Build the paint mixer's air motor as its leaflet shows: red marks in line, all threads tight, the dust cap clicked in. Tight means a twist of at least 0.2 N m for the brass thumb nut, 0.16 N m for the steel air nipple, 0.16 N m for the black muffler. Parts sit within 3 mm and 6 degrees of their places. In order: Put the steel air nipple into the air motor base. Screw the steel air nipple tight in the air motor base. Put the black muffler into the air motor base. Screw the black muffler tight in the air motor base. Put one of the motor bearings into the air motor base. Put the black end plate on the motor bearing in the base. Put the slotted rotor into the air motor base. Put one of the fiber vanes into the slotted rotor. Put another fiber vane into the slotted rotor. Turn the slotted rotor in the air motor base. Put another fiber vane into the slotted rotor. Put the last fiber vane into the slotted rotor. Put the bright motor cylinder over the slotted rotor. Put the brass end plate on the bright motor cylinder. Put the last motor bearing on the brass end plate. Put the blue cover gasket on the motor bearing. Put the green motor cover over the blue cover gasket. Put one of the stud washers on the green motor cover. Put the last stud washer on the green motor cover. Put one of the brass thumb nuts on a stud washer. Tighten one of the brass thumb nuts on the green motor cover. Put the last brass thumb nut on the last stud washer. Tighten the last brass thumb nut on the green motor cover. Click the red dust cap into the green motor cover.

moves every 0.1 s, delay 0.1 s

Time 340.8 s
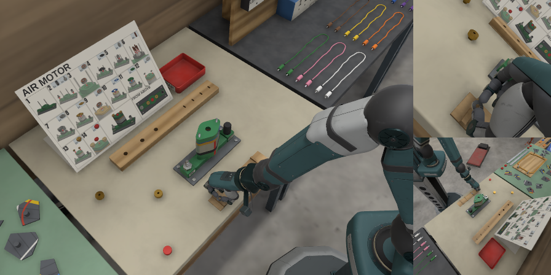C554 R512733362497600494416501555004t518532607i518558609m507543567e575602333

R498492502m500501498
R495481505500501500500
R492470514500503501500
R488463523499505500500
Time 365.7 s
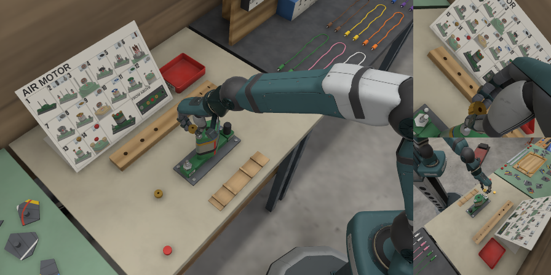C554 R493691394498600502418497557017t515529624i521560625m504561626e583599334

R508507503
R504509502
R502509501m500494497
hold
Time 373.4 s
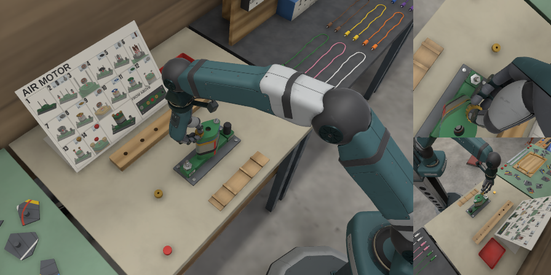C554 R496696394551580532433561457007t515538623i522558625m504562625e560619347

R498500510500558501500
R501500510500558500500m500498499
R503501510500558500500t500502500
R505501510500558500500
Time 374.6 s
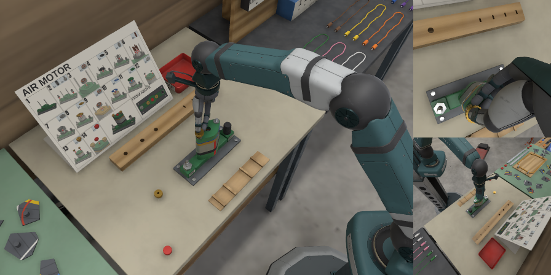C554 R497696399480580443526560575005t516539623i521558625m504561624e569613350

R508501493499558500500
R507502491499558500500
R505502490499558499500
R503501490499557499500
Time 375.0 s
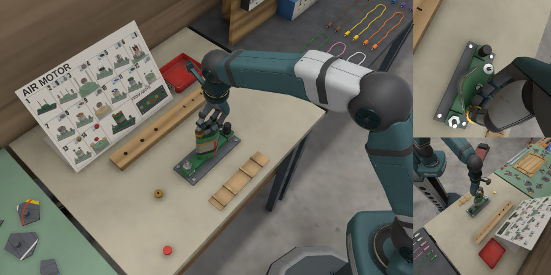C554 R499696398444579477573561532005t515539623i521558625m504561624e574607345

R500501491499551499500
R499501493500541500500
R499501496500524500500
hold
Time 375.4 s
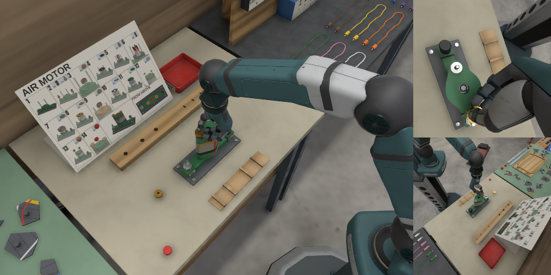C554 R500696397442580519576561476005t515539623i521558625m504561624e574606341

hold
hold
R499500499i500499500
R499499500500497500500t501500500i500499500m500499500
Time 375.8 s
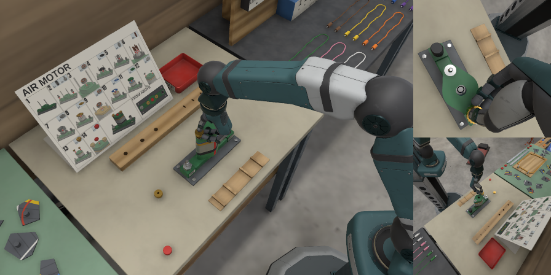C554 R500696396444580523574561470005t515539623i521558625m504561624e574606341

R499498502500482500500t500498500i500502500m500502500
R499498505500465500500t500495500i500504500m500505500
R498498508500450500500t500489501i500508500m500509500
R498498509500442500500t500489501i500509500m500509501
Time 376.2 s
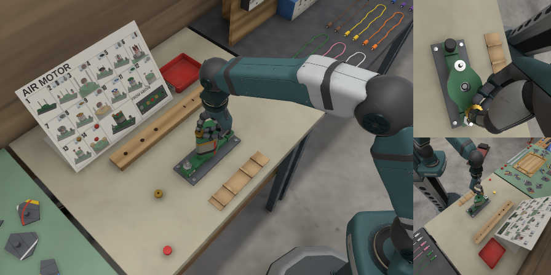C554 R499695397440580504580560495011t515536623i521562625m504564624e574606342

R496499509500438500500i500506500m500503501
R495500507500438500500t500495500
R493500506500438500500
R492500504500438500500
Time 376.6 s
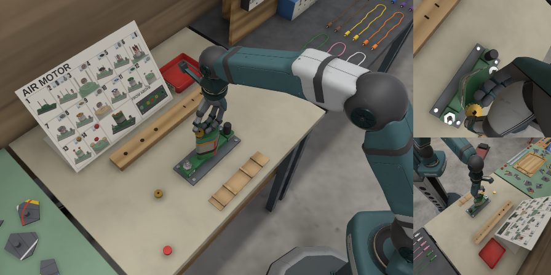C554 R498695398458580457556560557027t515526624i521569625m504569625e573609347

R490499502500438501500
R490499499500438501500
R490500497500438501500
R491500496500438500500
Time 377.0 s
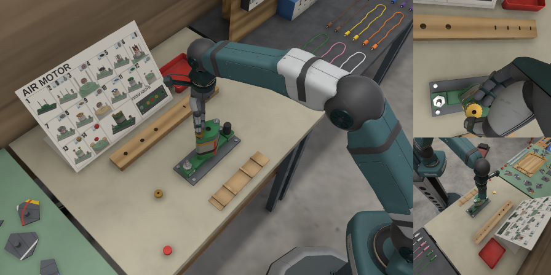C554 R496695398507580440491560579028t515526624i521569625m504569625e567616351

R492500494500438500500
R494500493500438500500
R497500491500438500500
R499500492500438500500
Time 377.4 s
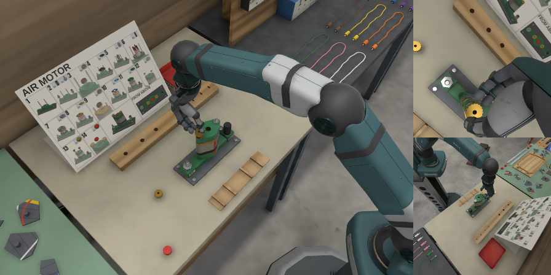C554 R495695396551580467433561544028t515526624i521569625m504569625e561621352

R500501491500438500500
R502501491500439500500
R504500491500439500500
R506499492500438500500
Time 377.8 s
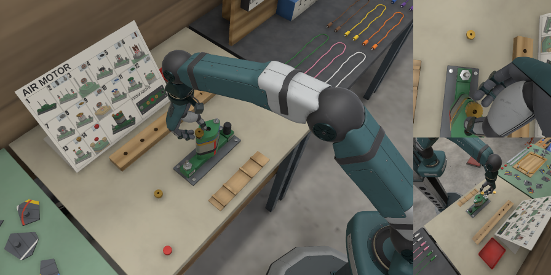C554 R496695395558580517424560477028t515526624i521569625m504569625e560620349

R507499493500438500500
R508499495500438500500
R509500497500438500500
R509500499500438500500
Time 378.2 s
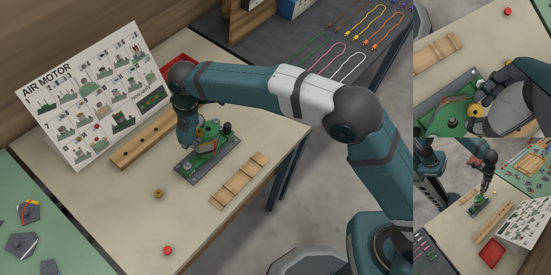C554 R498695394523580556469560426028t515526624i521569625m504569625e564614343

R509501501500438499500
R509502503500440499500t500504500i500496500m500495500
R507504505500445500500
R505504505500454500500i500496500m500495499
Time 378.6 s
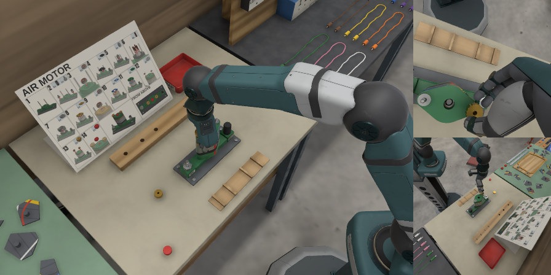C554 R499696395473580554536561429025t515527624i521567625m504566626e570608340

R502503503500472500500t500503500i500496500m500494499
R501501501t500503500i500496500m500495500
Ri500496500
R500500500500500500500t500503500i500495500m500502500
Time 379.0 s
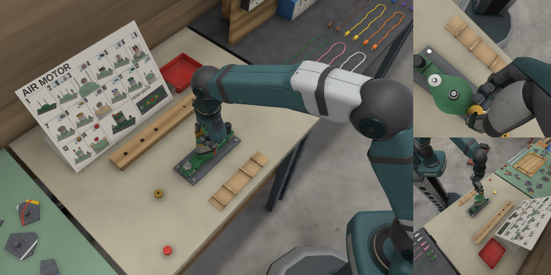C554 R499697395456580542557561445015t515531624i521561625m504561626e572606340

Rt500503500i500495500
Rt500503500i500497500
R499500500500503500500t500501500m500498500
R498500499500515500500t500505498i499496498m500496499
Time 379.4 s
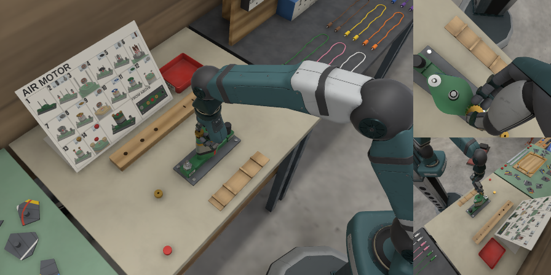C554 R500697395456580542557561445013t515533624i521559626m504563625e572606340

R496500497500530500500
R493500496500544500500t501505499i499494498m500497499
R491500496500553500500m500496499
R490500498500557500500t500502500i500496499
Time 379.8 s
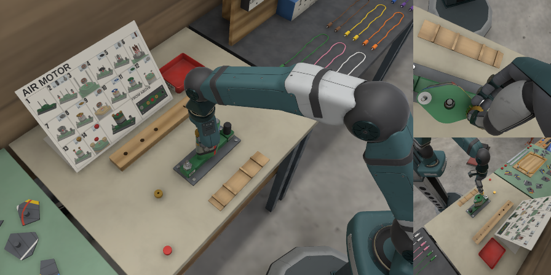C554 R499697394480580557526560425008t515536623i521558625m504561625e570608340

R490501500500558500500
R490501502500559500500
R490500504500559500500
R492501506500559501500
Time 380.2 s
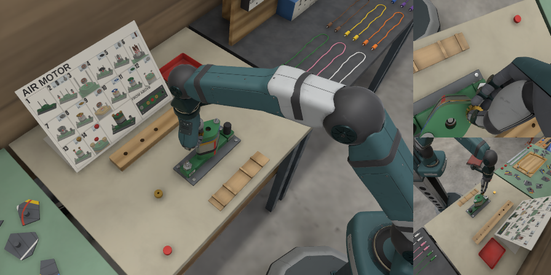C554 R497696393529580553463560429008t515536623i521557625m504561625e564613343

R493501508501559501500
R495501509500558500500
R497501510500558500500
R499500511500559500500
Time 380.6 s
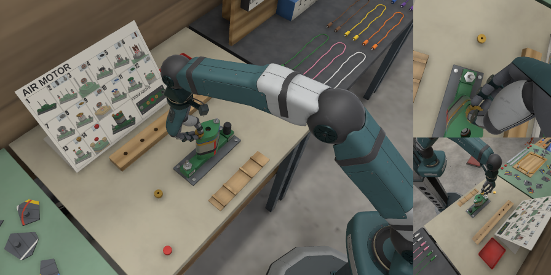C554 R495697394559579516423561479007t515536623i521557625m504560625e559620348

R501500511500559501500
R503500511500559500500
R505500510500558500500
R507500509500558500500
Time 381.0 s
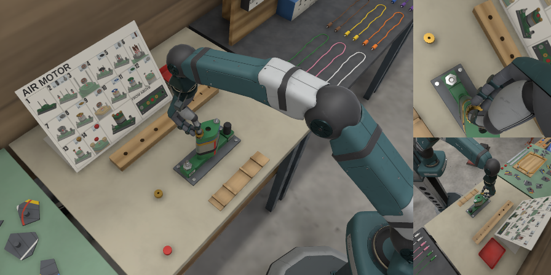C554 R495696397551579468433561542007t515536623i521557625m504560625e560622352

R509499507500559500500
R510499505500559500500
R510500503500558500500
R511500501500558500500
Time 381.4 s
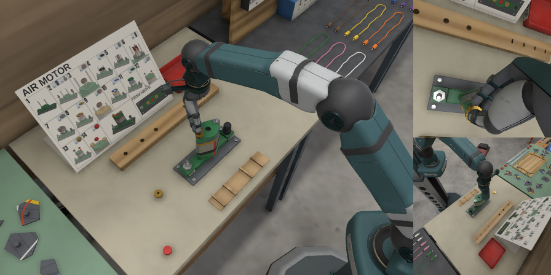C554 R496696398511580441485560578007t515537623i521557625m504560625e564618353

R511500499500559500500
R510500497500559500500
R510500495500558500500
R508500493500558500500t501502499i500497499m501497499
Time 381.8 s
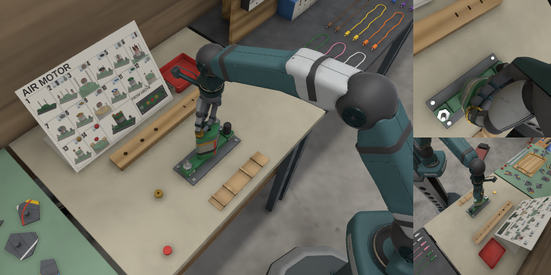C554 R498696399459580456553560559006t515537623i521556625m504559625e572610348

R506500491500558500500
R504501490499558500500
R502502490499557500500t500501500
R500502490499551499500
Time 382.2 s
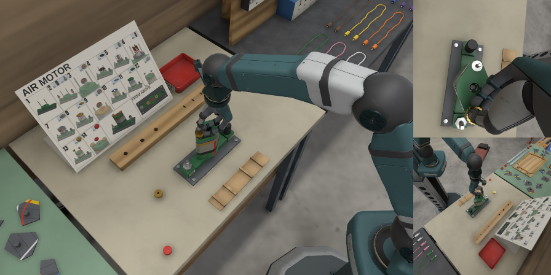C554 R500697398440579494579561510004t516538623i521555624m505559624e574607344

R498501492499541499500
R498501495500525500500
hold
hold
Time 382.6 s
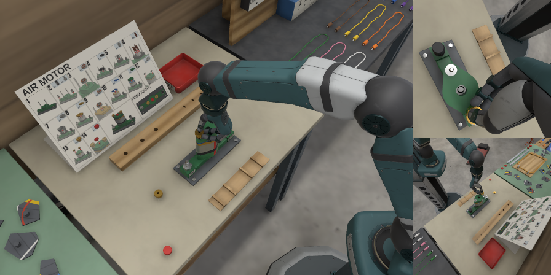C554 R500697396444579522574561471004t516538623i521555624m505558624e574606341

hold
R498500500i500499500m500499500
R498499500500497500500t499500500i500499500m500499500
R498498503500482500500t500498500i500502500m500502500
R498497505500465500500t500495500i500504500m500504500
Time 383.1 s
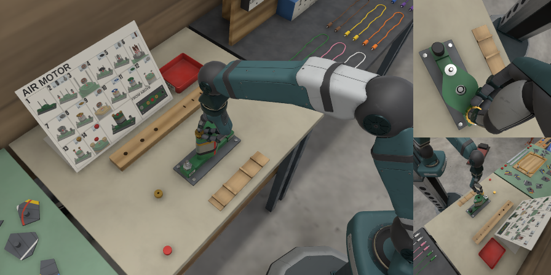C554 R500696396443580520575560474004t515538623i522556625m505559625e574606341

R497497508500450500500t500491501i500510500m500508500
R496498509500442500500t500491501i499511500m500509500
R495499509500439500500t500493501i499510500
R494500507500438500500t500495501i499504500m500502500
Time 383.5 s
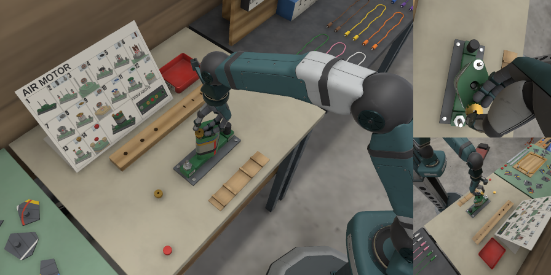C554 R499695398444580478574560529023t515529624i521567625m505568625e574607344

R493499506500438500500
R492500504500438500500i500498500
R490500502500438501500
R490500499500438501500
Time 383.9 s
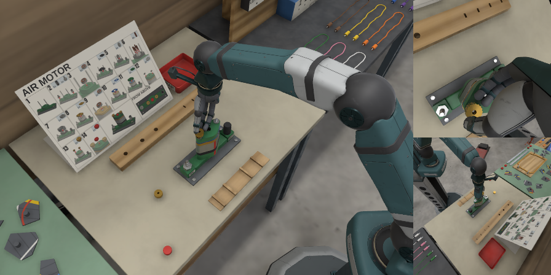C554 R497695398482580442525561576028t515525625i521569625m505569625e570612349

R491500497500439501500
R492500496500439500500
R494500495500438500500
R495500493500438500500
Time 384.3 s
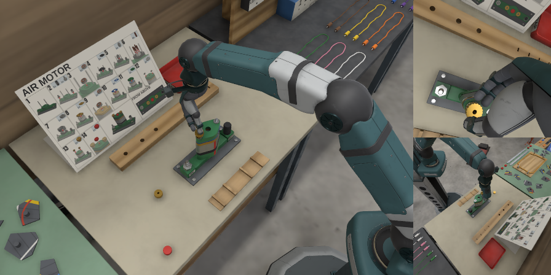C554 R496695397537580452451561562028t515525625i521568625m505569625e562620353

R496500491500438500500
R498500491500439500500
R500500491500438500500
R502500491500438500500
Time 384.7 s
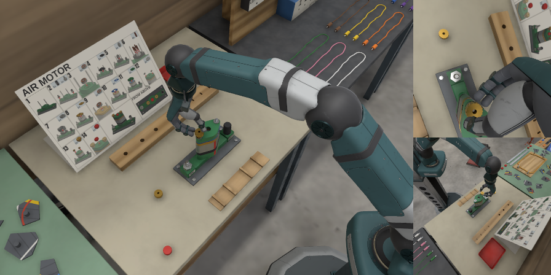C554 R496695396560580491421560511028t515525625i521568625m505569625e560622351

R504500491500438500500
R506500492500439500500
R507500493500439500500
R508499495500438500500
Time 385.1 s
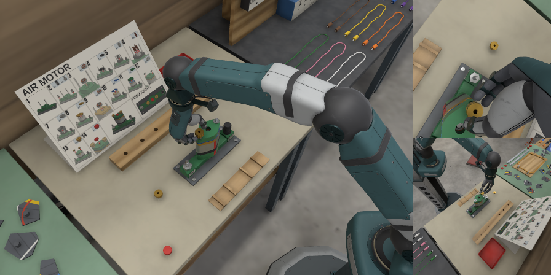C554 R497695394544580541441560446028t515525625i521568625m505569625e561617346

R510499498500438500500
R510500500500439500500
R510501502500439499500
R508502503500439499500t500506500i500496500m500496500
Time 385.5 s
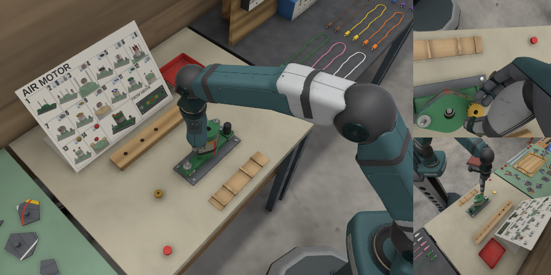C554 R499695394497580561503561421028t515525625i521568625m505569625e567610341

R507503504500445500500
R505504504500454500500i500496500m500496500
R503502503500472500500t500505500i500496500m500496500
Rt500505500i500496500m500496500
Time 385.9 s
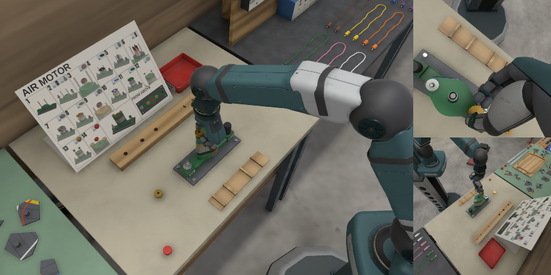C554 R500697395458579544555561443018t515531625i521564625m505564625e572606340

Rt500505500i500496500m500496500
Rt500505500i500496500m499500500
Rt500500499i500496500
Rt500503499i500499500m500499500
R499500500500502500500t500507497i500497498m500497499
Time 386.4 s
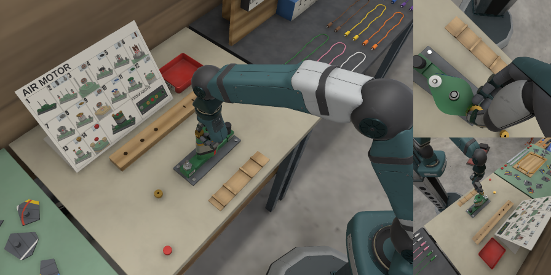C554 R500696395456580542557561445011t515535625i521560626m504562625e573606340

R498500498500515500500
R496500497500530500500i500496498
R494501496500544500500t501503499m500498499
R492501497500553500500t501502500i500498500
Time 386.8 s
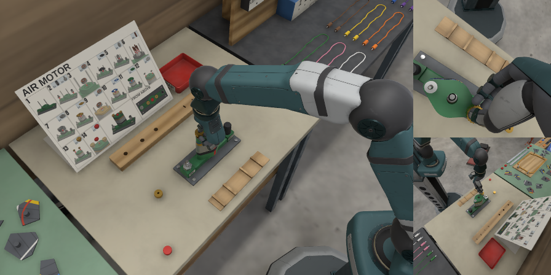C554 R500696395466580550545561434005t515539623i521558624m504561625e571607340

R490501498500557500500
R489501500500558500500i500499500m500497499
R490501503500558500500
R490501505500558500500t500501500
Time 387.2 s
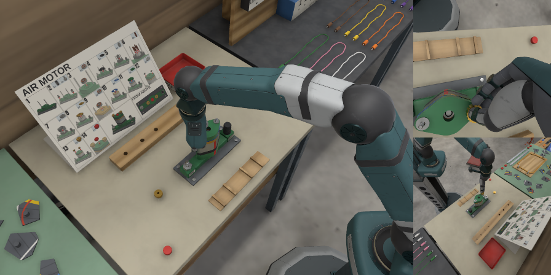C554 R498696394511580559486560421004t516540623i521558624m504561625e565612342

R491501506500558500500
R493501508500558501500
R495501509501558501500
R497501510500558500500
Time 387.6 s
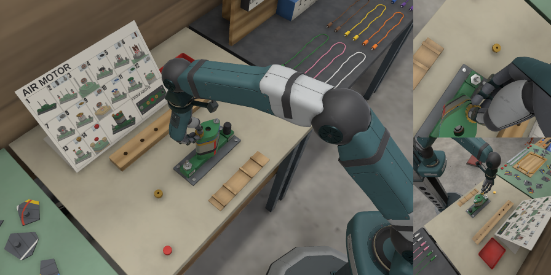C554 R496696394551580532433560457004t516540623i521558624m504560624e560618346

R499502510500558500500
R501502510500558500500
R503502509500558501500
R505502509500558500500
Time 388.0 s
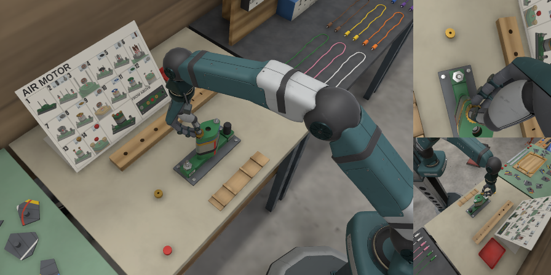C554 R495696396559580485423561519004t516540623i521558624m504560624e559622351

R508502508500558500500
R509502507500558500500
R510502505500558500500
R511503503500558500500
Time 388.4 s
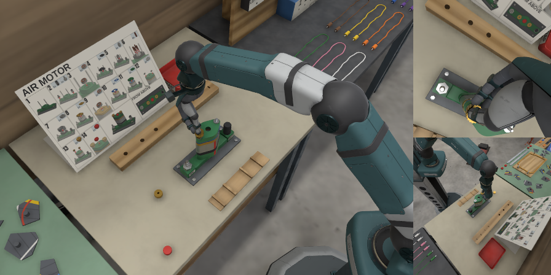C554 R495696398529580447462560570004t516539624i521558624m504560624e563620353

R511502501500558500500
R511502499500558500500
R510502497500558500500
R509501496500557500500t499503499m501499500
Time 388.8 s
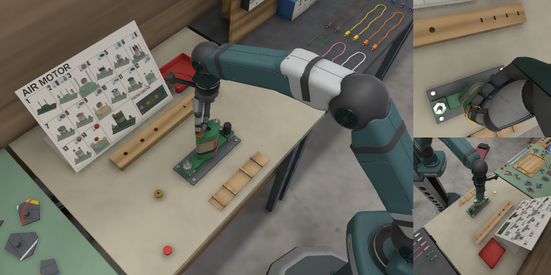C554 R497697399480580443525560576005t516539624i521557624m504559624e569613350

R508502493499557500500
R506502492499558499500
R504501490499558499500
R502501490500556500500
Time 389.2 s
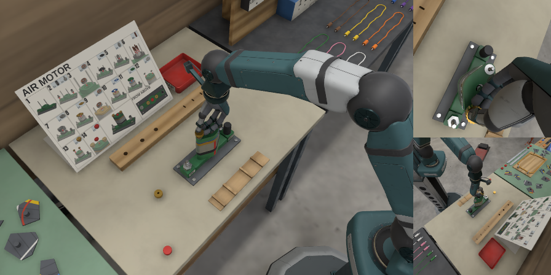C554 R499697398445580475572561534005t515538624i521557624m505559624e574608345

R501501491500550500500
R500501493500541500500
R499501496499524499500
hold
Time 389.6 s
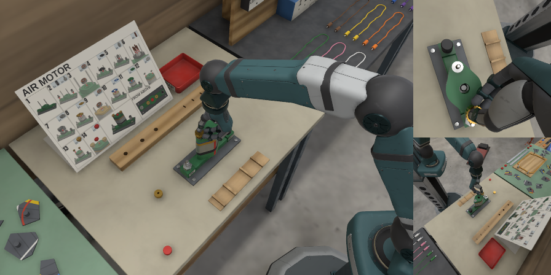C554 R500697396442579517576561479005t515539624i521557624m505560625e574606341

R499501500500502500500
R499501500500500500500t501503499
hold
hold
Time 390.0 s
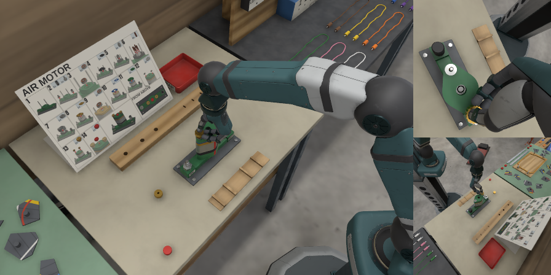C554 R500696396444580522574561472005t515539624i521557624m505560625e574606341

R499500500
R499499500500497500500t500501500m500499500
R499498503500482500500t500499500i500501500m500501500
R499497506500465500500t500496500i500503500m500503500
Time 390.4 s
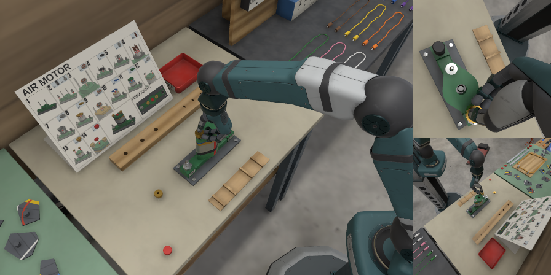C554 R500696396443580519576560475005t515539623i521558624m505560625e574606341

R498498509500451500500t500494500i500505500m500505500
R497498509500443500500t500489501i500510501m500509500
R496499509500439501500t500490501i500510501m500509500
R495499507500438501500i500505501m500505500
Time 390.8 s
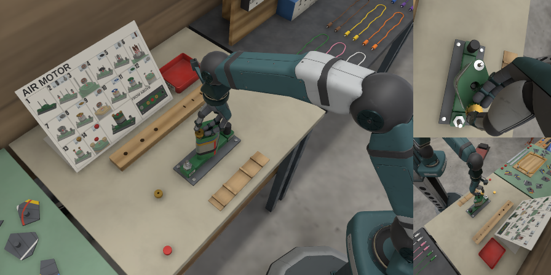C554 R499695398447580471570560538024t515530624i521568625m505569625e573608345

R493499506500438501500t500496500m500499500
R491500504500438500500i500498500
R491500501500439500500
R491500499500439500500
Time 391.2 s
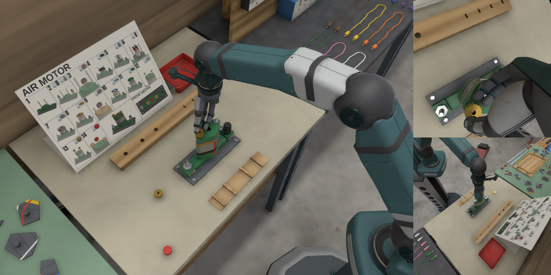C554 R497695398482580442524561576027t515526624i521569626m505569625e570612350

R491500497500438501500
R491501496500438501500
R493501494500438500500
R494500493500439500500
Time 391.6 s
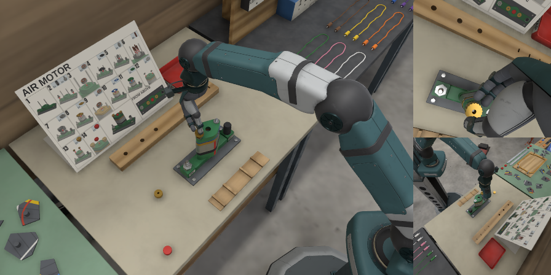C554 R496695397532580449457560567027t515526624i521568626m505568625e564619352

R496500491500439500500
R497500491500439500500
R499500490500438500500
R501500491500438500500
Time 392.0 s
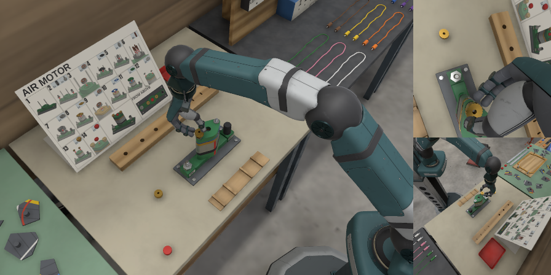C554 R495695396560580492421560510027t515526624i521568626m505568625e560622351

R504499491500438500500
R506499493500439500500
R507499494500439500500
R508499496500438500500
